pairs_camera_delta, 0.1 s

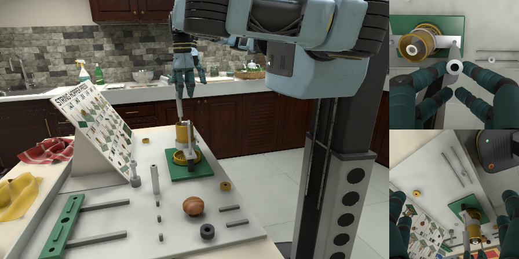R -25 -209 961, -4 99 9, 95 6 -30, 112, tips 18 -66 131, 19 66 131, -19 66 131, -19 -66 131. L -33 -122 768, 4 94 34, -21 -32 92, 12, tips 18 15 131, 19 -14 131, -19 -9 129, -19 9 128. Base. Camera 377, -4 -94 -34

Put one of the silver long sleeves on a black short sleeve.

R: position x=+0 y=+0 z=+0 thumb thumb_x=+0 thumb_y=+0 thumb_z=+0 index index_x=+0 index_y=+0 index_z=+0 middle middle_x=+0 middle_y=+0 middle_z=+0 ring ring_x=+0 ring_y=+0 ring_z=+0 | L: position x=+1 y=+7 z=+2 rotation rx=+0.1 ry=+0.0 rz=+0.0 grip=-12 thumb thumb_x=+0 thumb_y=-5 thumb_z=-2 index index_x=+0 index_y=+7 index_z=-3 middle middle_x=+0 middle_y=+0 middle_z=+0 ring ring_x=+0 ring_y=+0 ring_z=+0 | base forward=+0 left=+0 turn_left=+0.0
